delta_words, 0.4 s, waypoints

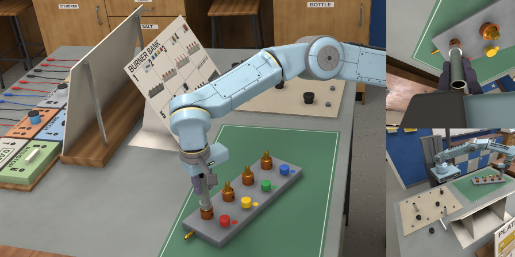R -68 747 965, 0 100 0, 84 0 54, 21. Base. Camera 860, -6 52 85, 99 11 0

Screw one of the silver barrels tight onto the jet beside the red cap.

R left 1 down 2 away 2 cw 9 close 9
